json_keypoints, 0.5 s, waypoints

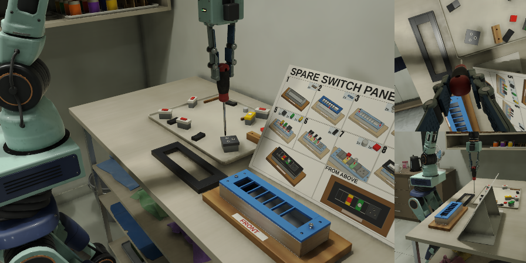R 479 -145 277, 0 1 -100, 100 -3 0, 31. Base. Camera -73 -866 545, 49 76 -44, 82 -56 -6
{"arm": {"points": [479.2, -145.7, 396.8, 453.9, -144.3, 276.8, 504.6, -145.8, 276.8]}, "base": [0.0, 0.0, 0.000]}

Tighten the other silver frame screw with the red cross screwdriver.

{"arm": {"points": [438.8, -336.2, 397.8, 418.1, -334.2, 277.8, 459.8, -337.8, 277.8]}, "base": [0.1, 0.1, 0.000]}
